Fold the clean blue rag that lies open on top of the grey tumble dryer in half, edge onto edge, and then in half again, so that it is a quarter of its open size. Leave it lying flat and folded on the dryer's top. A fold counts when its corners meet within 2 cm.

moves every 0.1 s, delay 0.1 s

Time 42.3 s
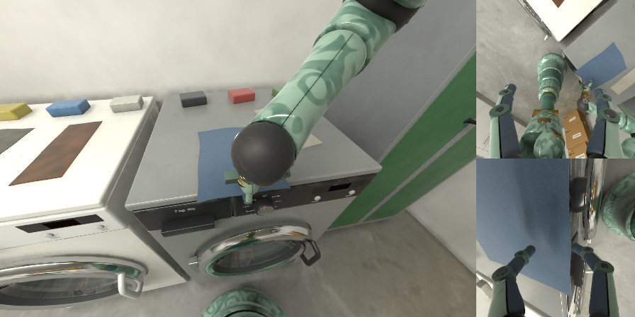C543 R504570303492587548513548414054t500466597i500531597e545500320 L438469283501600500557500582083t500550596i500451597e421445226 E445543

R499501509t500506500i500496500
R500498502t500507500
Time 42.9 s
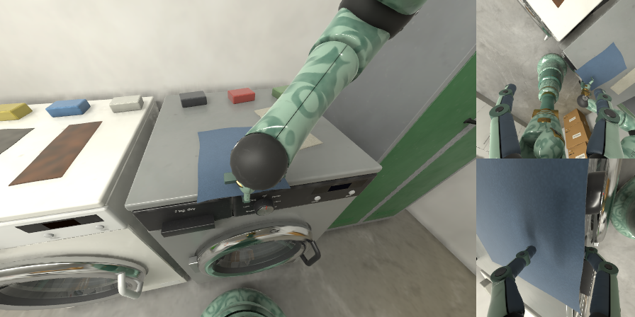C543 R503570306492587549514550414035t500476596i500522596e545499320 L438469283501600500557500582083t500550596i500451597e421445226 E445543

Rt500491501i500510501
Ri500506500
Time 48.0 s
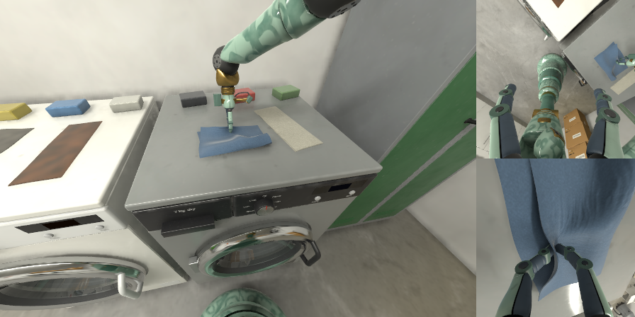C543 R496568349504597475515475404000t500495598i500504599e534494321 L440472278501600500557500582083t500550596i500451597e422448220 E445543

R500481499500495500500e501489504
R500483499500496500500
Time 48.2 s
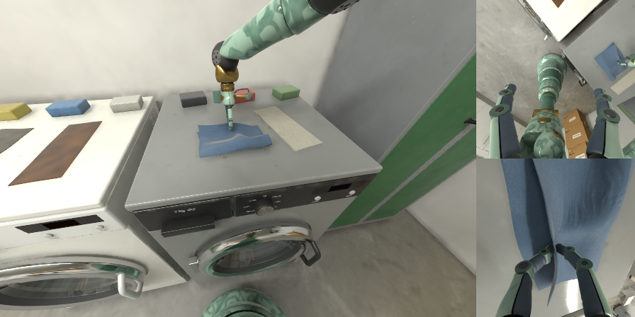C543 R496565349505597475519475405000t500495598i500504599e535492322 L440472278501600500557500582083t500550596i500451597e422448220 E445543

R500489499
hold
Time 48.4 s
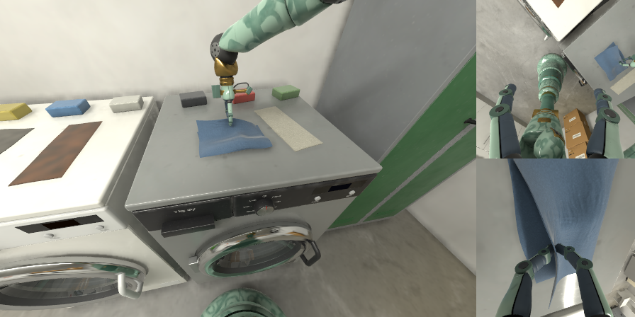C543 R496561349505597475522475406000t500495598i500504599e536489323 L440472278501600500557500582083t500550596i500451597e422448220 E445543

hold
hold
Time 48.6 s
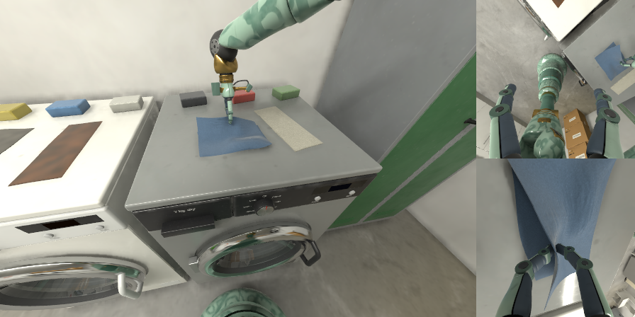C543 R496561349505597475522475406000t500495598i500504599e536489323 L440472278501600500557500582083t500550596i500451597e422448220 E445543

hold
hold
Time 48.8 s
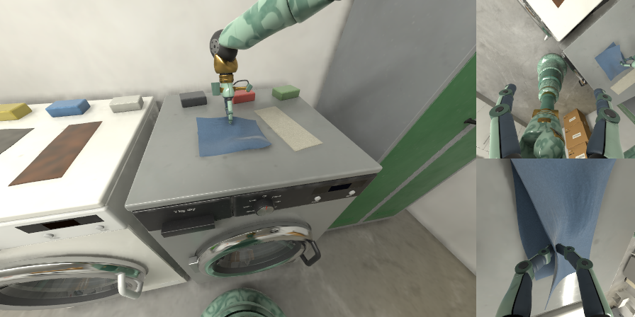C543 R496561349505597475522475406000t500495598i500504599e536489323 L440472278501600500557500582083t500550596i500451597e422448220 E445543

hold
hold
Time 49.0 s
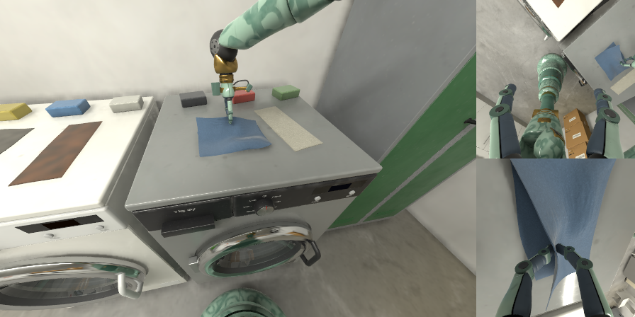C543 R496561349505597475522475406000t500495598i500504599e536489323 L440472278501600500557500582083t500550596i500451597e422448220 E445543

hold
R501503499
R501508500500501500500
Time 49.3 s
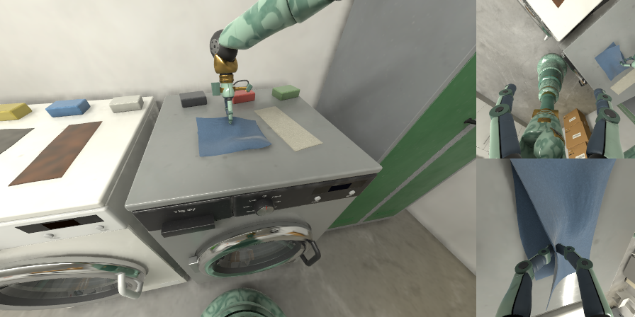C543 R496561349505597475522475406000t500495598i500504599e536489323 L440472278501600500557500582083t500550596i500451597e422448220 E445543

R500512500500502500500
R499513501500502500500
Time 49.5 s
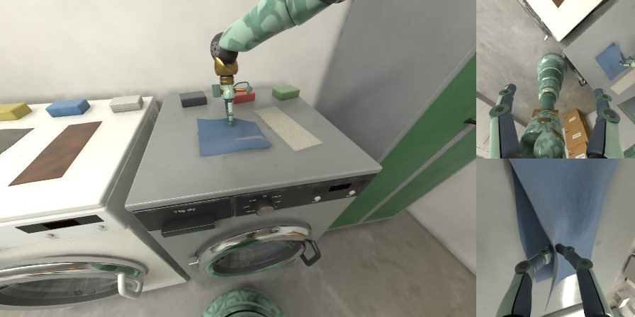C543 R496562349505597475522475406000t500495598i500504599e536490323 L440472278501600500557500582083t500550596i500451597e422448220 E445543

R500511501501502500500
R500508500
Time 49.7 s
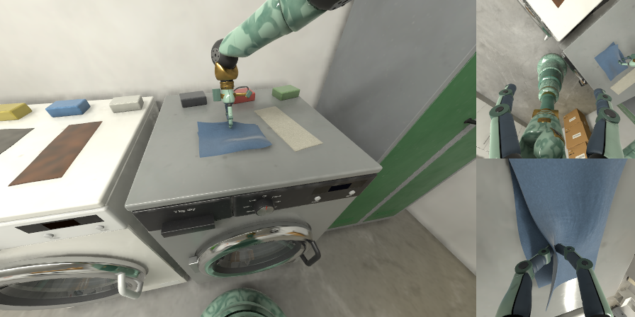C543 R496566350505597475520475405000t500495598i500504599e533493322 L440472278501600500557500582083t500550596i500451597e422448220 E445543

R501504499
hold
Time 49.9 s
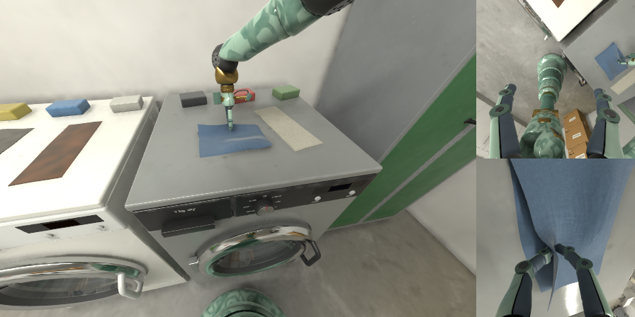C543 R496568350505597476519475405000t500495598i500504599e533493322 L440472278501600500557500582083t500550596i500451597e422448220 E445543

hold
hold
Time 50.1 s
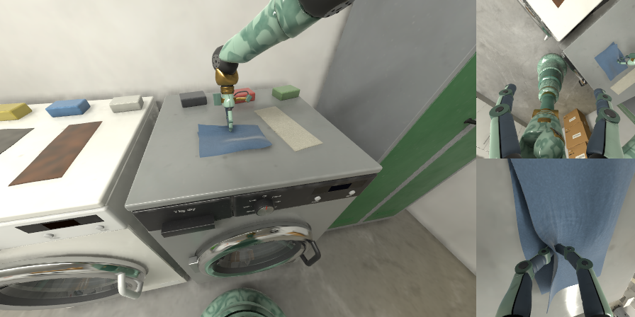C543 R496568350505597476519475405000t500495598i500504599e533494322 L440472278501600500557500582083t500550596i500451597e422448220 E445543

hold
hold
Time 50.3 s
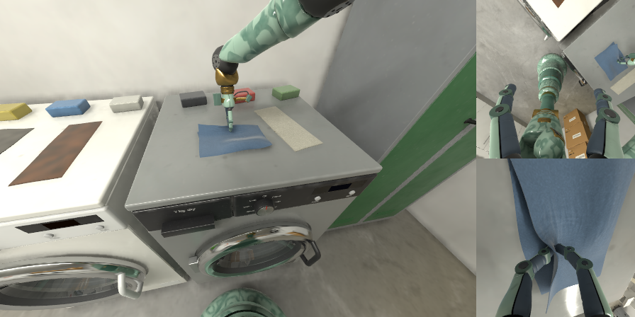C543 R496568350505597476519475405000t500495598i500504599e533494322 L440472278501600500557500582083t500550596i500451597e422448220 E445543

hold
hold
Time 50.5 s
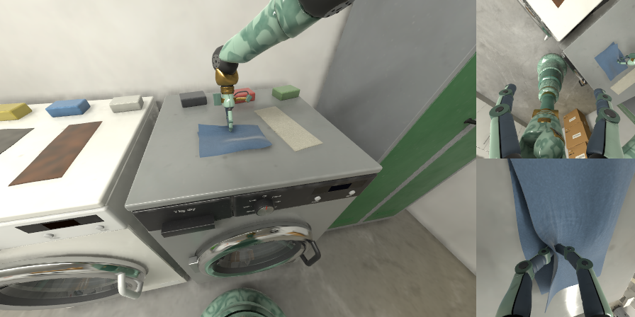C543 R496568350505597476519475405000t500495598i500504599e533494322 L440472278501600500557500582083t500550596i500451597e422448220 E445543

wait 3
R500498501503500500500t500515491i500478486
R499495503506500501500t500509495i500486492
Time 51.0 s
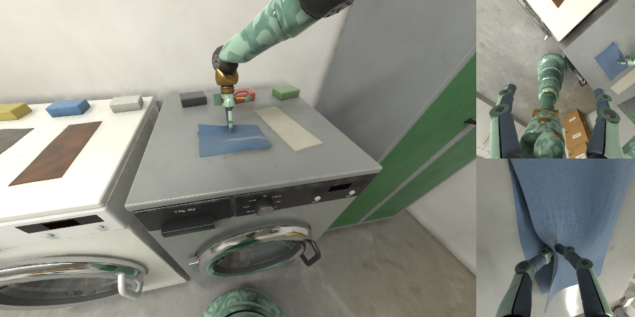C543 R496568350505597476519476405000t500495598i500504599e533494322 L440472278501600500557500582083t500550596i500451597e422448220 E445543

R499489505511500502500t500491498i500508498
R499483504514502503500t500475498i500526498
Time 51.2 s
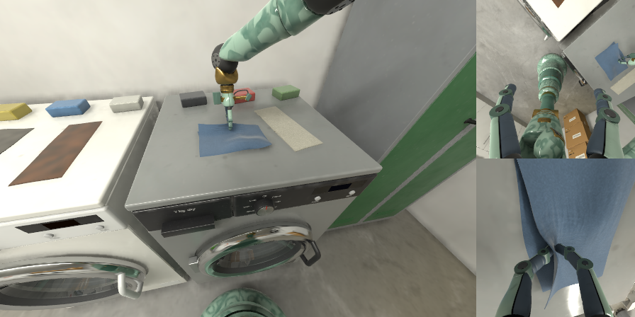C543 R496567352504598482519481404000t500495598i500504598e534493322 L440472278501600500557500582083t500550596i500451597e422448220 E445543

R499482498514512502500t500459497i500543497
R500485491511522501500t500466499i500537499
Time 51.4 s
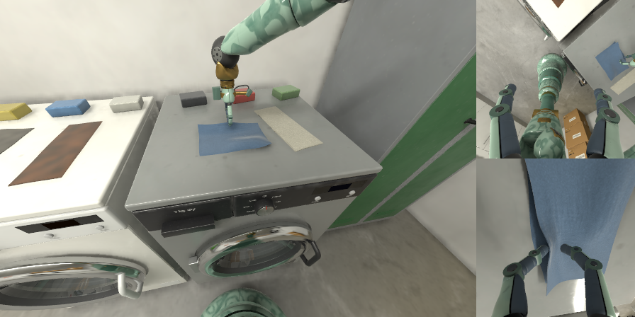C543 R496563353502600492517492402026t500480597i500517598e538490322 L440472278501600500557500582083t500550596i500451597e422448220 E445543

R500491485506530500500t500482499i500521498
R500496482502534500500i500507499
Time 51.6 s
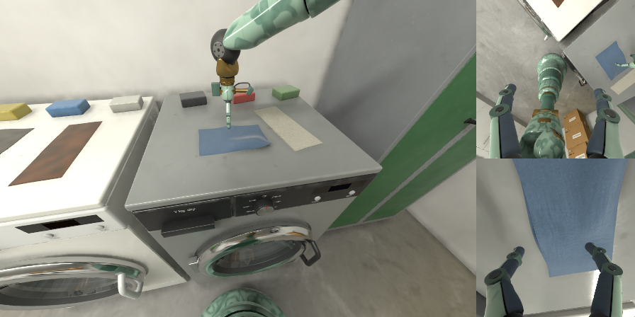C543 R495561350500600500492500400078t500454596i500544597e543486322 L440472278501600500557500582083t500550596i500451597e422448220 E445543

R501498481500535500500i500501500
R501498481500535500500t500501500
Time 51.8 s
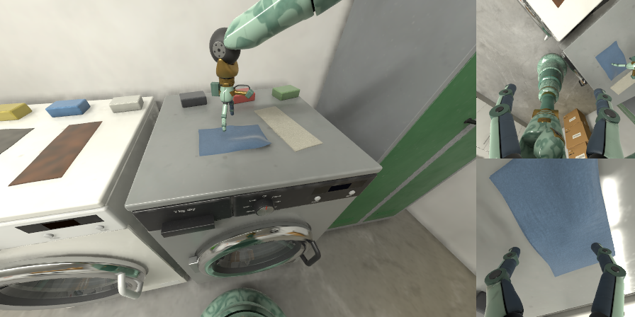C543 R495560346500600500467500406080t500454596i500545597e545486322 L439472278501600500557500582083t500550596i500451597e422448220 E445543

R501498481500536500500
R501499481500536500500
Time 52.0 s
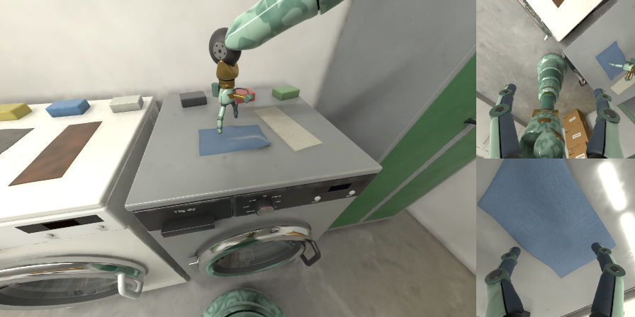C543 R495560343500600500444500417079t500455596i500545597e546485321 L440472278501600500557500582083t500550596i500451597e422448220 E445543

R501499480500536500500
R501499480500535500500
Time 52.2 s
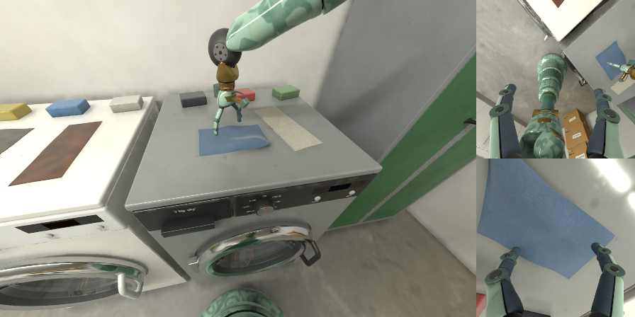C543 R496560340500600500428500430079t500455596i500545597e547485321 L440472278501600500557500582083t500550596i500451597e422448220 E445543

R501500481500535500500
R501502483500534500500
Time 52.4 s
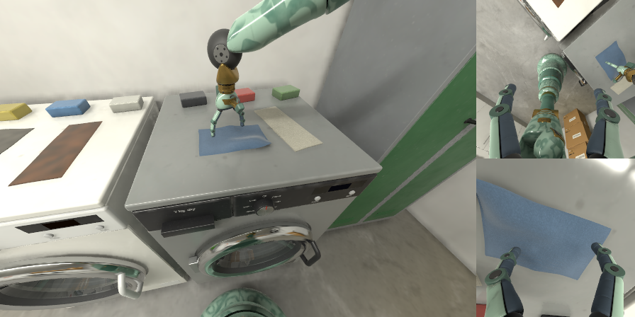C543 R496561335500600500410500456079t500455596i500545597e548485321 L440472278501600500557500582083t500550596i500451597e422448220 E445543

R501511488500526500500
R500521494500516500500e490509501
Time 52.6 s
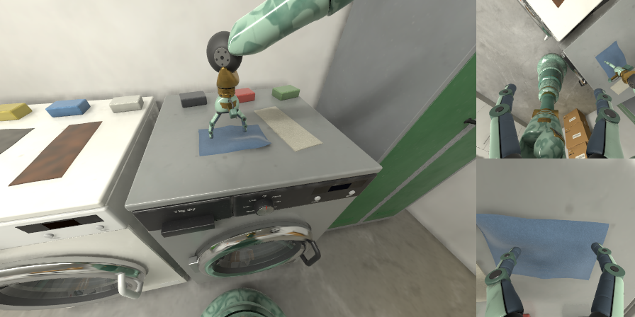C543 R495558338500600500404500473079t500455596i500545597e547482326 L438469283501600500557500582083t500550596i500451597e421445225 E445543

R499521498500508500500
R500515500
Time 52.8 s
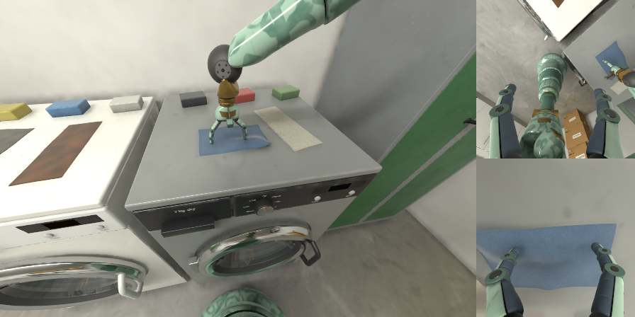C543 R495564337500600500402500482079t500455596i500545597e546484326 L438469283501600500557500582083t500550596i500451597e421445226 E445543

R501511500
R500507499
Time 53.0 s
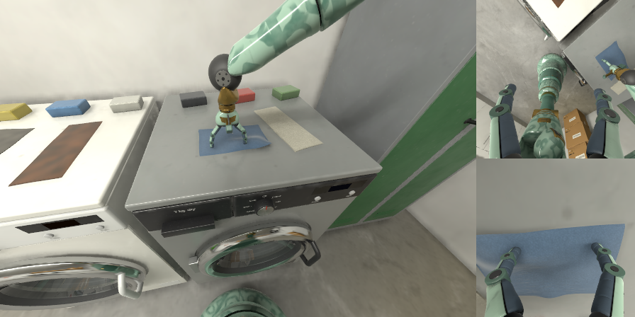C543 R496570332500600500402500483079t500455596i500545597e545489321 L440472278501600499557500582083t500550596i500451597e422448220 E445543

R500503499
hold
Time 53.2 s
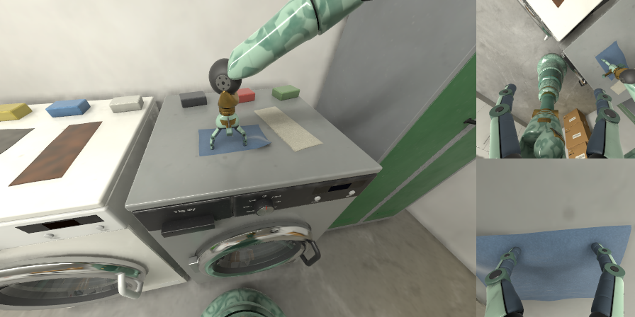C543 R496571332500600500402500482079t500455596i500545597e545489321 L440472278501600500557500582083t500550596i500451597e422448220 E445543

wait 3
R500500498
R500501498t500500501i500499500
hold
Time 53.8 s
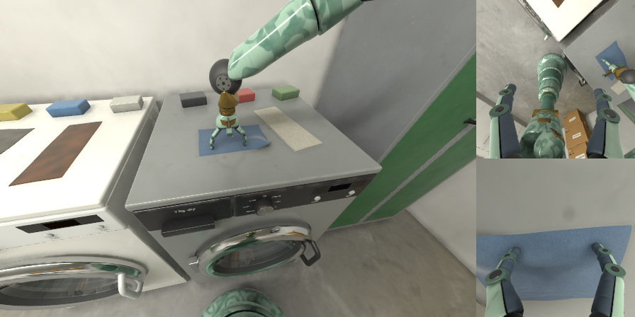C543 R494568337500600500402500483079t500455596i500545597e544487326 L438469283501600500557500582083t500550596i500451597e421445226 E445543

hold
hold
R502500498500497500500
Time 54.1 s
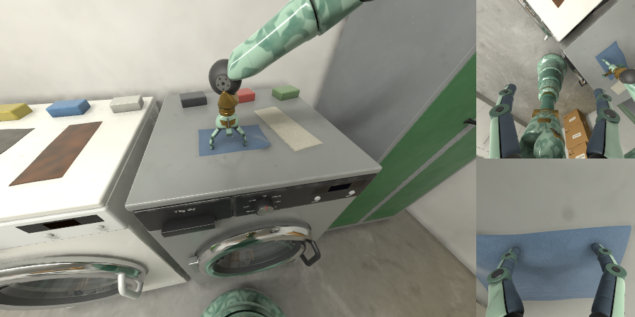C543 R494568338500600500402500483079t500454597i500545596e543487326 L438469283501600500557500582083t500550596i500451597e421445226 E445543

R504501496500491500500
R506501493500486500500i500499501
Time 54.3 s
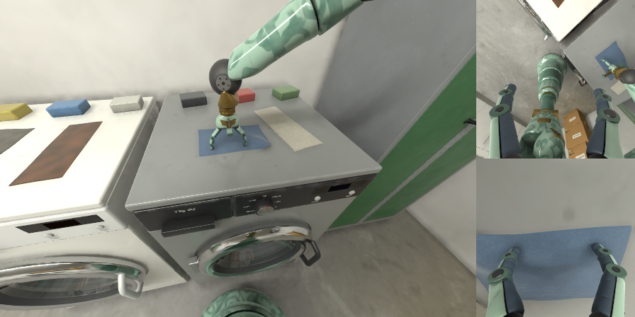C543 R495568337500600500402500480079t500455597i500545596e544487326 L438469283501600500557500582083t500550596i500451597e421445226 E445543

R507501492500483500500
R508501491500481500500
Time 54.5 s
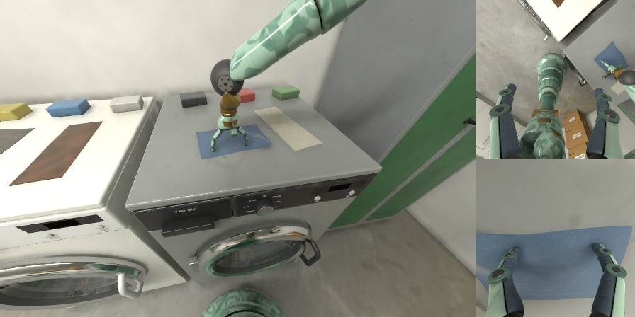C543 R496568336500600500405500469080t500455597i500546596e544486326 L438469283501600500557500582083t500550596i500451597e421445226 E445543

R508501491500480499500
R508501491500480499500
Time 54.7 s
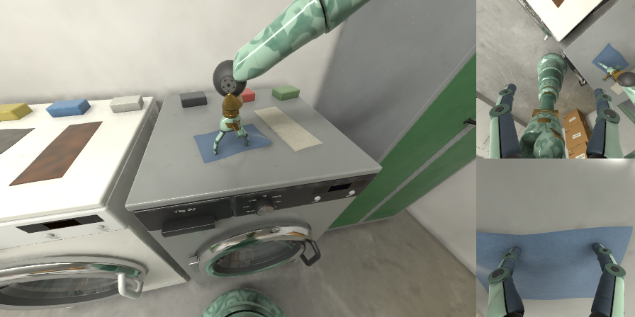C543 R497568335500600500410500456080t500455597i500546597e545486326 L438469283501600500557500582083t500550596i500451597e421445226 E445543

R508501490500480500500i500498501
R508501490499480500500
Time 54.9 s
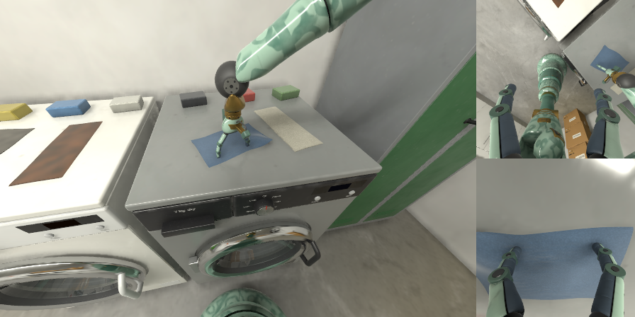C543 R498568333500600500417500444080t500455597i500546597e546485325 L438469283501600500557500582083t500550596i500451597e421445226 E445543

R508501491500480500500t500500499
R508501491500480500500i500498501
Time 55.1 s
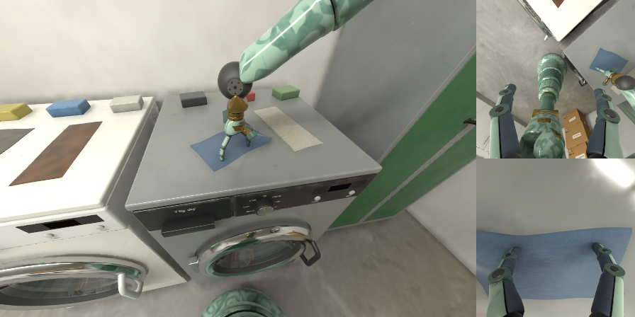C543 R500568331500600500429500430079t500455597i500545597e548484325 L438469283501600500557500582083t500550596i500451597e421445226 E445543

R508501491500480500500
R508501491500480499500i500497501
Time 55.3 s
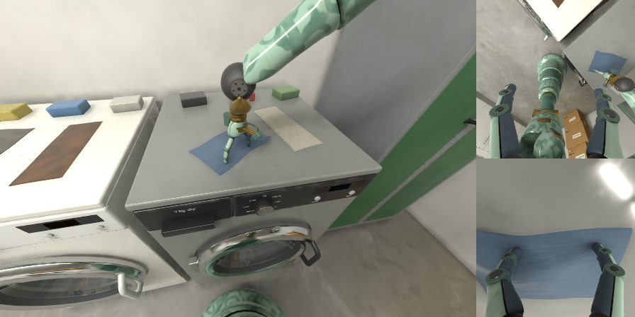C543 R501568330500600500437500423080t500455596i500546597e548484325 L438469283501600500557500582083t500550596i500451597e421445226 E445543

R507501491500480499500
R507501491500480500500t500500501
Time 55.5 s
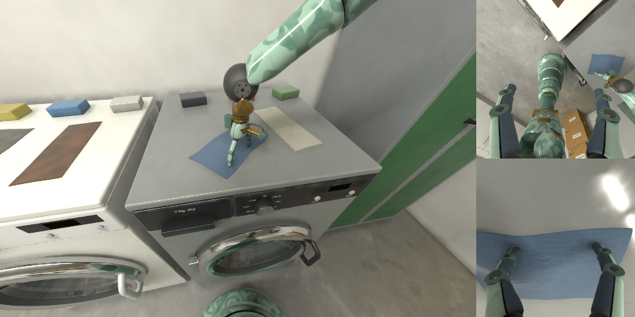C543 R503568328500600500451500413080t500455596i500545597e550483325 L438469283501600500557500582083t500550596i500451597e421445226 E445543

R508501491500480500500
R508501491501480500500
